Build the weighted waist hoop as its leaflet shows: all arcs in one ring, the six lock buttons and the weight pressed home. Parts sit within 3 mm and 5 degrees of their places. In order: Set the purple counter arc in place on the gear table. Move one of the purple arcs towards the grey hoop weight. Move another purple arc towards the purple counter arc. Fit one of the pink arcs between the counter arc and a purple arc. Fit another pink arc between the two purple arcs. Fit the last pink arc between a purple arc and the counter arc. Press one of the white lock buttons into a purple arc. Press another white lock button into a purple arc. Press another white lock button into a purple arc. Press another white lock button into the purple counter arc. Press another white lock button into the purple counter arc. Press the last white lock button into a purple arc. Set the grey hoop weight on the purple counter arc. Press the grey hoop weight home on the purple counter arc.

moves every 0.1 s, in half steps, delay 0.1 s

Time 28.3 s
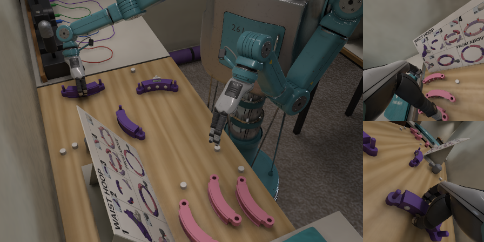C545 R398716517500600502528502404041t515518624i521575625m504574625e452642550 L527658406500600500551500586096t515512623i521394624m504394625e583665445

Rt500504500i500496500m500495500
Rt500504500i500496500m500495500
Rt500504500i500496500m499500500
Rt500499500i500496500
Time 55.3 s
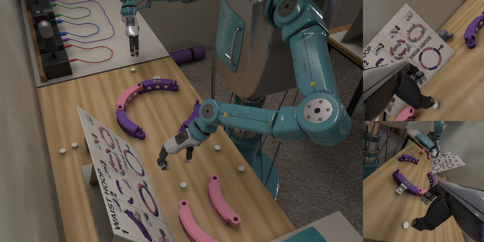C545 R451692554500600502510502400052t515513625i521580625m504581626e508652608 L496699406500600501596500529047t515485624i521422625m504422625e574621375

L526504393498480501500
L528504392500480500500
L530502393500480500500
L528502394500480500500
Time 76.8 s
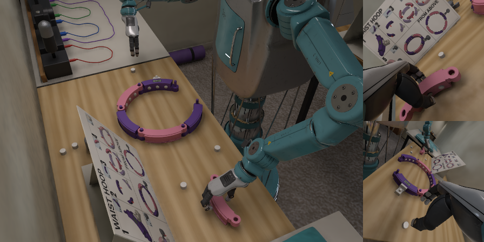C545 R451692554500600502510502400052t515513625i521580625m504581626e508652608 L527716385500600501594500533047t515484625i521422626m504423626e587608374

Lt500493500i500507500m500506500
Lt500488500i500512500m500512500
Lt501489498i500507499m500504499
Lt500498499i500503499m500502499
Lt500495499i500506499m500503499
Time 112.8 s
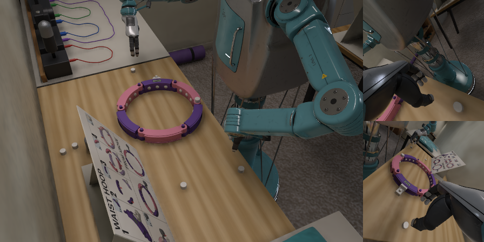C545 R451692554500600502510502400052t515513625i521580625m504581626e508652608 L544704433500600499490500400035t515478624i521429625m504428626e581612374

L529538434500488500500
L520558451500492500500
L509560476
L504548492
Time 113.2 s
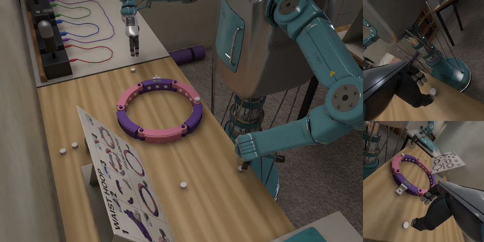C545 R451692554500600502510502400052t515513625i521580625m504581626e508652608 L550712418500600500500500400035t515478624i521429625m504428626e587609374

L503534501
L499522503
L499512503
L500506500
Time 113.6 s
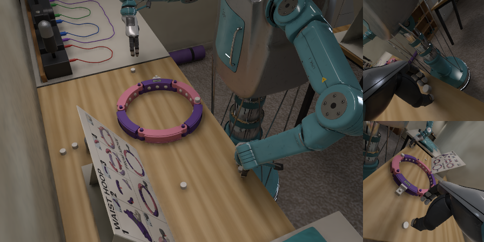C545 R451692554500600502510502400052t515513625i521580625m504581626e508652608 L550719419500600500500500400035t515478624i521429625m504428626e584614374

hold
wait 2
L501500502t500495500i500504500m500506499
L503500501t500490500i500510500m500511499
Lt500498500i500501500m500501499
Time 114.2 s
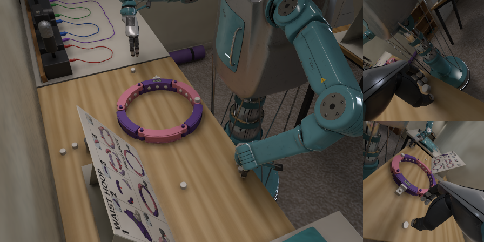C545 R451692554500600502510502400052t515513625i521580625m504581626e508652608 L550719419500600500500500400033t515478624i521429625m504429626e583614374

Lt501492498i499505499m500502499
Lt500498500i500502500m500503500
Lm500503501
Lt500500501i500503501m500503501
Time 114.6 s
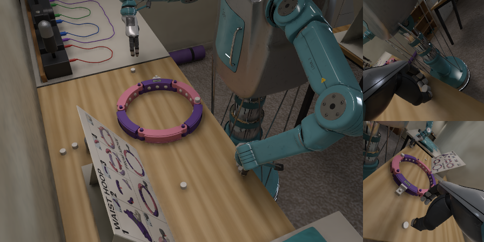C545 R451692554500600502510502400052t515513625i521580625m504581626e508652608 L550719419500600500500500400019t515470623i521436625m504435624e583614374

Li499500500m500499500
Lt501494499i499503499m500502499
L500500500t501492498i500504498
hold
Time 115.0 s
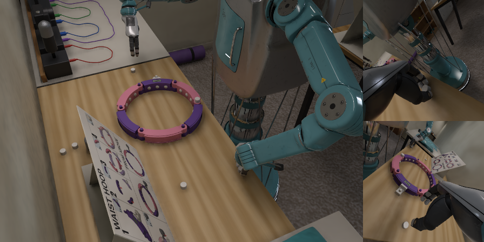C545 R451692554500600502510502400052t515513625i521580625m504581626e508652608 L550719419500600500500500400018t515470624i521437625m504436625e583614374

Lt500491497i500507498m500505498
Lt500489497i500507498m500506498
Lt500489497i499508498
Lt500488496
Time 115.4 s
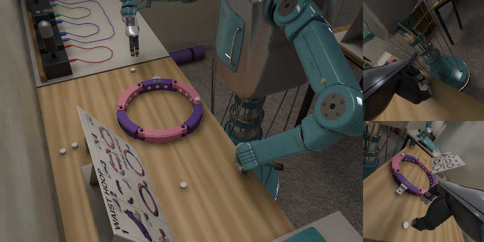C545 R451692554500600502510502400052t515513625i521580625m504581626e508652608 L550719419500600500500500400014t516467624i521439624m504437625e583614374

Lt500487496m501506498
L500496500i500508498
L500480500m501507498
L501460502t500487496
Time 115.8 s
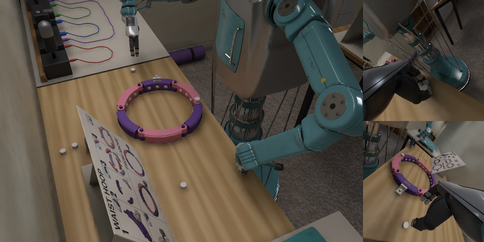C545 R451692554500600502510502400052t515513625i521580625m504581626e508652608 L551719419500600500500500400013t515467623i521440625m504437625e584614374

L499438504500498500500
L492424509500496500500
L469436527500492500500
L446460547499486498500t501485495i499508497m500508497
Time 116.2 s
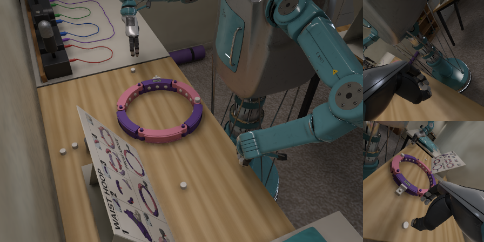C545 R451692554500600502510502400052t515513625i521580625m504581626e508652608 L550707420500600500501500400013t515467624i522441625m504437626e589607374

L430482557502484499500t501487496i499506497m500507497
L429496559502482499500t501488496i499506498e446532495
L428500562500482500500i499505498m501506497
L426498562500482500500t501486495i499507498m501507497
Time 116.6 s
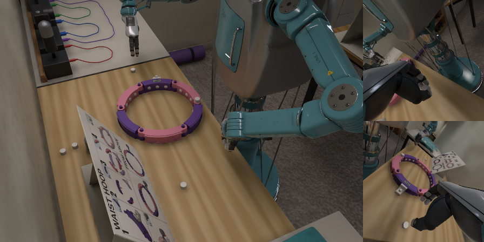C545 R451692554500600502510502400052t515513625i521580625m504581626e508652608 L537702431501600500512500401013t515467624i521441624m504438625e583611374

L428500564500480500500t501483495i499509497m501508497
L428500562501480502500t501483494
L427500560501480502500
L429500559500480500500t500485495m500509496
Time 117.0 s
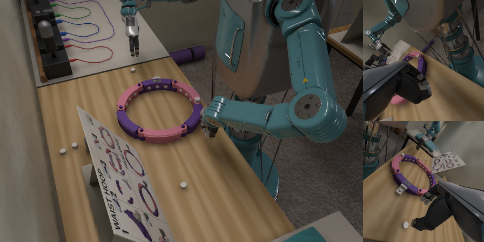C545 R451692554500600502510502400052t515513625i521580625m504581626e508652608 L521702444501600500525499403012t516466623i521441625m504437626e568619375

L429502559500480500500
L434504555501482502500t500487495i500507497m501508496
L449510544501486502500
L466516530500490500500t500488496i500506498
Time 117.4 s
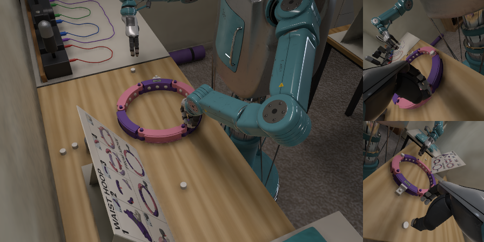C545 R451692554500600502510502400052t515513625i521580625m504581626e508652608 L506702456501600500538499408011t516466623i521441624m503438625e554627380

L484516516t500485495i499507498
L495514504t499489497i499504499m500506498
hold
L500504500t500489497i500505498
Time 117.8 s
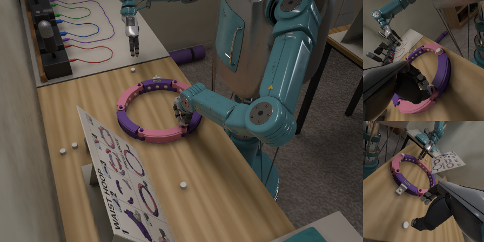C545 R451692554500600502510502400052t515513625i521580625m504581626e508652608 L502706460501600500542499409013t515467623i521441625m504437625e550632383

L500502500
hold
hold
hold
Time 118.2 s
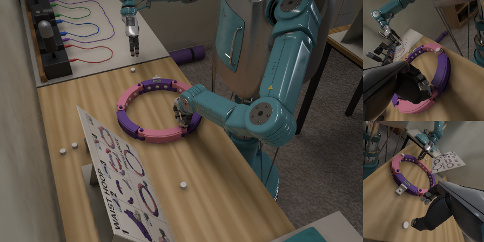C545 R451692554500600502510502400052t515513625i521580625m504581626e508652608 L502706460501600500542499409013t514467624i522440625m504437625e550632384

L501500502501500504500
L503502501503500508500
L503502501503500508500
L503502501
L501504502
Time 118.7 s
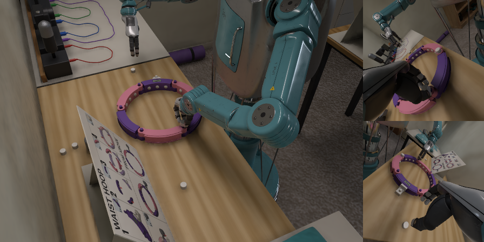C545 R451692554500600502510502400052t515513625i521580625m504581626e508652608 L502706461498600501542502409013t514467624i522440625m504437625e551632383

L500506500
L500508500
L500508500
L500506500
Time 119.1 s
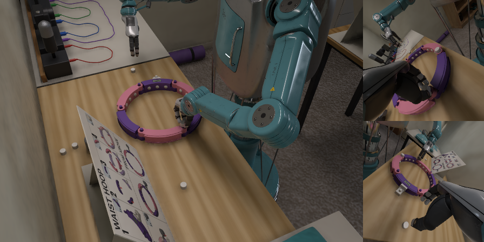C545 R451692554500600502510502400052t515513625i521580625m504581626e508652608 L502708461497600501542502409013t514467624i522440625m504437625e552633383

L500506500
L503506501
L503506501
Lt502489497m501507497
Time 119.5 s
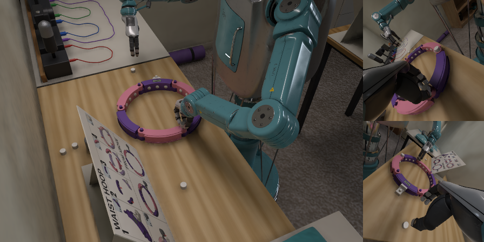C545 R451692554500600502510502400052t515513625i521580625m504581626e508652608 L502709461497600501542502409013t514467624i522440625m504437625e552634384

hold
Lt502486496i499506498m501508497
Lt502484495i499508498
Lt503482494i499509497m500509496
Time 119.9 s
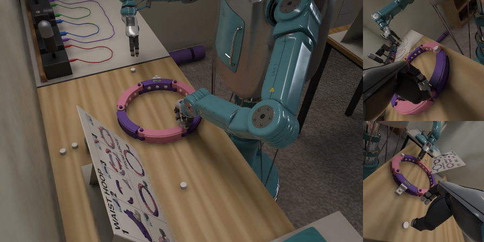C545 R451692554500600502510502400052t515513625i521580625m504581626e508652608 L502709461496600501542503409013t515467624i522440624m504437625e552634384

hold
hold
L501504502t502484494i499508497
L501508502
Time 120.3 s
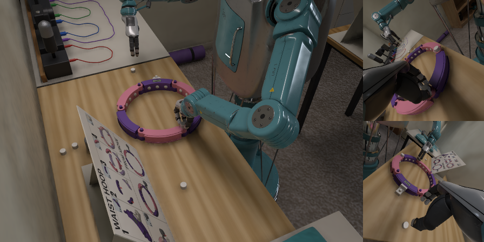C545 R451692554500600502510502400052t515513625i521580625m504581626e508652608 L503709461497600501542503409012t515467624i521441625m503438625e552634384

L500510500
L502510499
L502510499t502482494i499508497
hold
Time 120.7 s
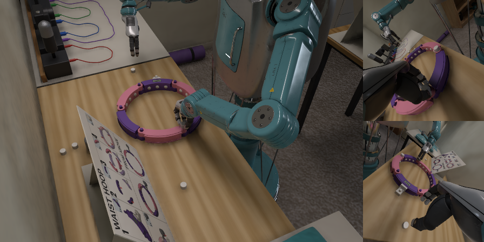C545 R451692554500600502510502400052t515513625i521580625m504581626e508652608 L502710461496600501542503409012t515467623i521441624m503439624e552634384

hold
hold
hold
L502504499
L502500499
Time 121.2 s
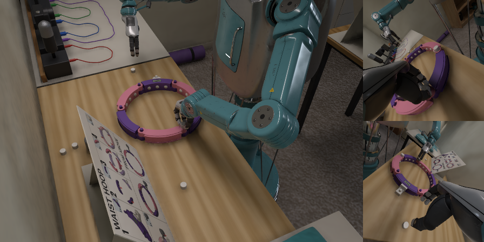C545 R451692554500600502510502400052t515513625i521580625m504581626e508652608 L502710461496600501542503409012t515467623i521441624m503439624e552634384

L502498499
L502496499
L500494500
L498494501
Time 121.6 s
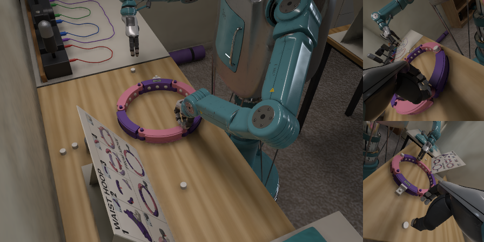C545 R451692554500600502510502400052t515513625i521580625m504581626e508652608 L503709461497600501542502409012t516467623i521440624m503438625e552634384

hold
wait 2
L501500502t500483494i499509497
hold
L499502503
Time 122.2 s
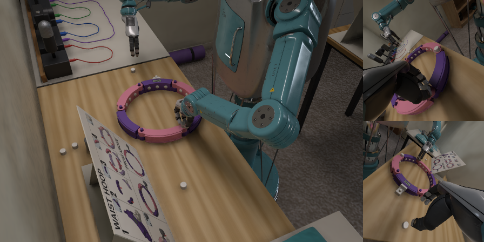C545 R451692554500600502510502400052t515513625i521580625m504581626e508652608 L503709461497600501542502409012t515467623i521440624m503438625e552634384

L499504503
hold
hold
Lt500489497i500505499m502507498
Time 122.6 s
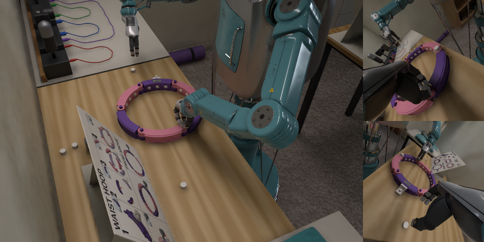C545 R451692554500600502510502400052t515513625i521580625m504581626e508652608 L503709461497600501542503409013t515467623i521440625m503438625e551634384

hold
Lm501507497
Li499505498
Lt500494498i499503499m500504498
Lt500500499i500499500m501500500
Lt500501500m501499500
Lt500501500i500498500m500498500
Lt500502500i500498500m500498500
Lt500503500i500497500m500497500
Lt500505500i500494500m500496500
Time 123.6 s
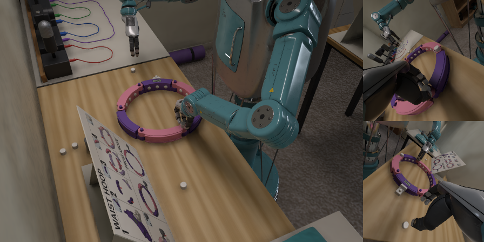C545 R451692554500600502510502400052t515513625i521580625m504581626e508652608 L503709461497600501542502409018t515469624i521438625m504435625e552634384

Lm500497500
hold
Lt500501501
hold
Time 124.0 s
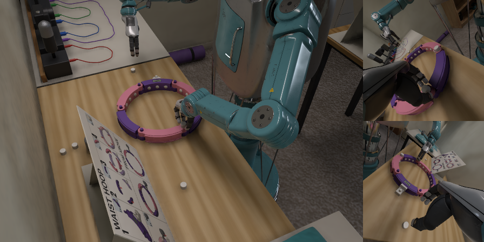C545 R451692554500600502510502400052t515513625i521580625m504581626e508652608 L503710461497600501542502409028t515474624i521432625m504431626e552634384

hold
L502482499t501503500i500497501m500497500
L501466496
L499464471500494500500i500497500
L498474442499488498500
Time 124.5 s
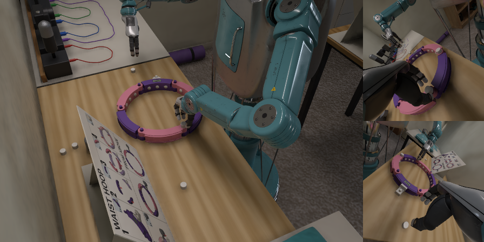C545 R451692554500600502510502400052t515513625i521580625m504581626e508652608 L503705460497600501543503410032t515477624i521429626m504429626e552633383

L499488420499482498500
L498498412499482498500
L498502410499482498500
L498504412499480498500
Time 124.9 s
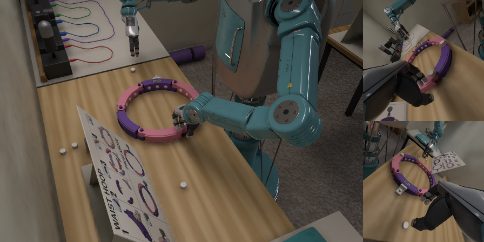C545 R451692554500600502510502400052t515513625i521580625m504581626e508652608 L502703444498600500553502415034t515477624i521429625m504428626e560625378

L500504411499480498500
L498504410499482498500
L496504411499482498500
L496506413499480498500
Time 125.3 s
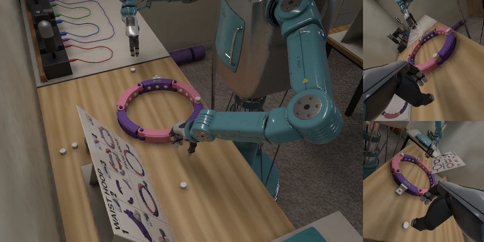C545 R451692554500600502510502400052t515513625i521580625m504581626e508652608 L502703425499600500565501424034t515477624i521428625m504428626e569619375

L496506413499480498500
L497512415499482498500
L498536431499486498500e498504501
L501558453499490498500e485520505
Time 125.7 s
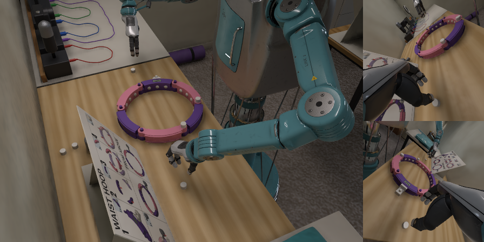C545 R451692554500600502510502400052t515513625i521580625m504581626e508652608 L501706407500600500574500433034t515477624i521429625m504428626e574616374

L501560477500494500500e484528508
L502548493
L502534499
L500520500
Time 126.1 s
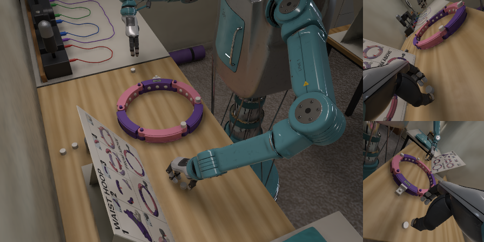C545 R451692554500600502510502400052t515513625i521580625m504581626e508652608 L501717403501600501577500436034t515478624i521428625m504428626e571621375

L500512500
hold
L501502502
hold
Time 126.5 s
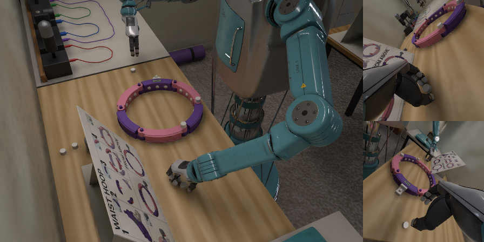C545 R451692554500600502510502400052t515513625i521580625m504581626e508652608 L501719403501600500577500436034t515478624i521428625m504428626e570623376

hold
L500500500
hold
Lt500494500i500505500m500506500
L501500504i500510500m500511500
Li500510500m500506500
Lt500495500i500505500m500506499
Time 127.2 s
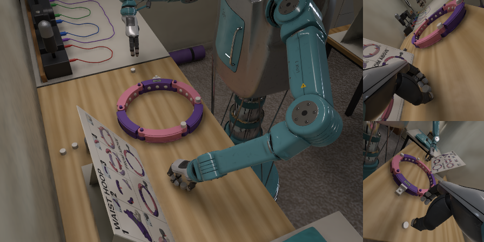C545 R451692554500600502510502400052t515513625i521580625m504581626e508652608 L501719403501600500577500436023t515473624i522435625m504436626e570623376

Lt500496500i500503500
Lt500496500
Lt500497499i499502500
Lt500490497i499507498m500503499
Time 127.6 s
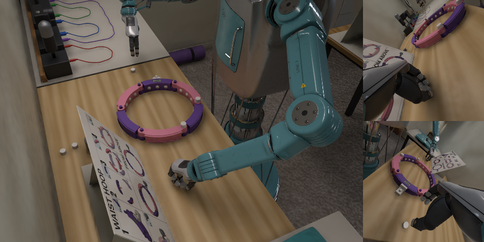C545 R451692554500600502510502400052t515513625i521580625m504581626e508652608 L501719403501600500577500436017t516470625i522439625m504438625e570623376

Lt501483494i499511496m500506498
hold
Lt502483494i500511496m501508497
Lt501490497i500507498m501506498
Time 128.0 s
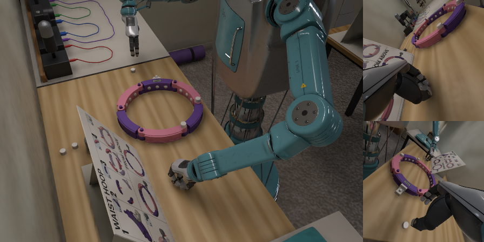C545 R451692554500600502510502400052t515513625i521580625m504581626e508652608 L501719403501600500577500436013t515467624i521440625m504438625e570623376

hold
hold
L500482500
L501458502
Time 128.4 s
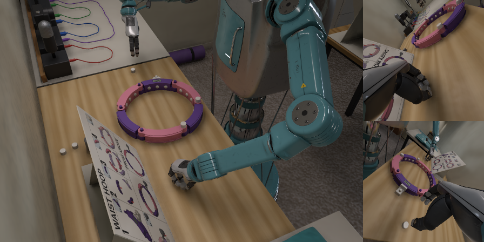C545 R451692554500600502510502400052t515513625i521580625m504581626e508652608 L501719403501600500577500436013t515468624i522441625m504439625e570623376

L497432505t501490497i499506498m500505498
L493420511
L477436533500502500500t501491498
L460460557502504499500t501489497
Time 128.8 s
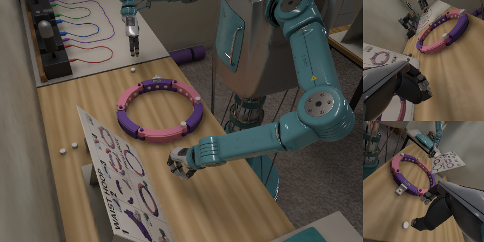C545 R451692554500600502510502400052t515513625i521580625m504581626e508652608 L500705405500600500577500436013t516468624i521441625m504439625e574616374

L448482572502504499500t501491497
L445494577500504500500i500505498e434516509
L446500579500504500500e431522514
L446500579500504500500e432524518
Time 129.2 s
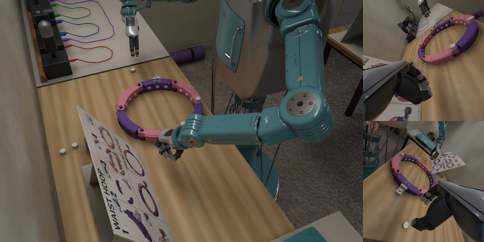C545 R451692554500600502510502400052t515513625i521580625m504581626e508652608 L490701420501600500575500433014t516469624i521441625m504439625e565618375

L446502579t501488497i499507498m500505498
L445500577500504500500t501487497m500506498
L445500577i499508498
L446500579501504502500
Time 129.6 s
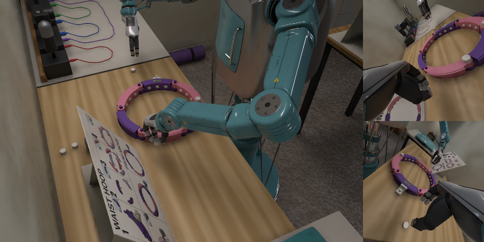C545 R451692554500600502510502400052t515513625i521580625m504581626e508652608 L478702437501600500573499431013t516468624i521441625m504439625e550623380

L445502577t500489497i500507498m501505498
L448502572500504500500t500491497i500505498
L460510557t500493498i500504499m500503499
L473516538t500494499i500503499
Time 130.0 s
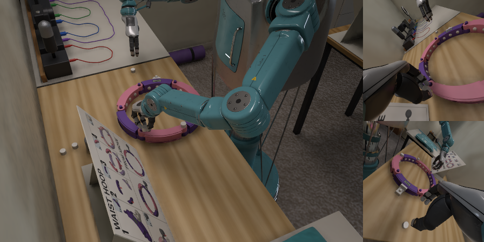C545 R451692554500600502510502400052t515513625i521580625m504581626e508652608 L467702452501600500571499430013t515469624i521441625m504439625e536629389

L487518519i500502499
L496514508t500494499
L501510502t500495498
Lt500496499i499502500
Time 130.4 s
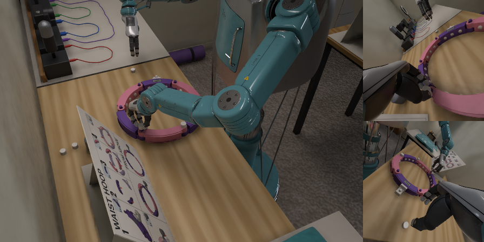C545 R451692554500600502510502400052t515513625i521580625m504581626e508652608 L465706456501600500571499430014t515469625i522441625m504439625e532632394

Li499501500m501502499
Lt500494498i499503499m501503498
Lt500493498
Li500503499
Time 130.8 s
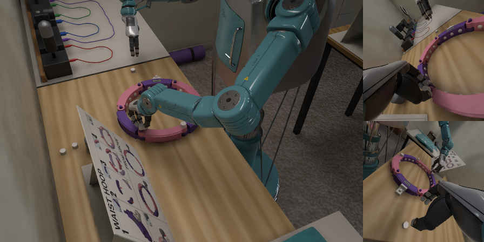C545 R451692554500600502510502400052t515513625i521580625m504581626e508652608 L465706456501600500571500430014t515469624i521441625m504439625e532632394

Lt500491498i500504499m500504499
L498502501t501487496i500507497m500506498
L499502503t501486496i500508497
L499502503
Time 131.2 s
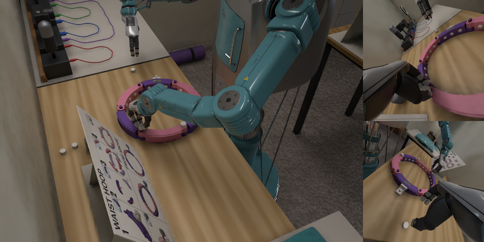C545 R451692554500600502510502400052t515513625i521580625m504581626e508652608 L465706456501600500571500430013t515468624i521441625m504439625e532632394

L499502503i499507498
Lt501490497i499505499
L500504500
L500506500m500505498
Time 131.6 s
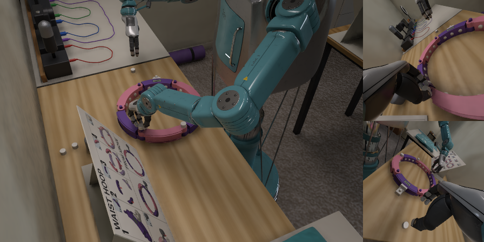C545 R451692554500600502510502400052t515513625i521580625m504581626e508652608 L465706457501600500571500430013t515468624i521441625m504439625e531633394

L501508502t500491498i500505498
L501506502
L500506500t500492498
L500504500i500503499m501504499
